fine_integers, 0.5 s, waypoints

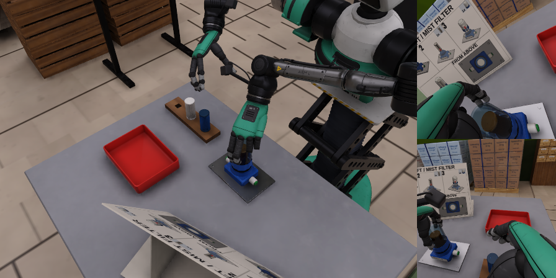R 449 -186 192, 0 64 -76, 100 0 0, 96, tips 15 -12 123, 21 106 124, 4 106 125, -13 107 122, -28 104 102. L 518 21 120, 0 1 -100, -89 -46 0, 73, tips 15 -3 124, 24 -91 126, 6 -91 126, -10 -40 66, -21 -39 59. Base. Camera 904 468 809, -36 -57 -74, -82 57 -5
44904,-18583,19169,-18134,-18166,-6607,9600,1498,-1196,12309,2109,10564,12424,397,10618,12530,-1252,10668,12163,-2813,10436,10222,51841,2064,12007,-26805,16304,109,7326,1477,-281,12431,2422,-9145,12568,591,-9068,12569,-972,-3993,6584,-2130,-3940,5940,0,0,0

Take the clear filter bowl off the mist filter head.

44968,-18571,19177,-18140,-18172,-6611,9600,1493,-1193,12310,2112,10562,12425,394,10616,12531,-1256,10666,12164,-2816,10434,10224,51869,2006,11940,-16357,26837,-19,7327,1458,-255,12502,2422,-9127,12569,590,-9049,12568,-974,-3978,6575,-2118,-3940,5944,-5,-1,1
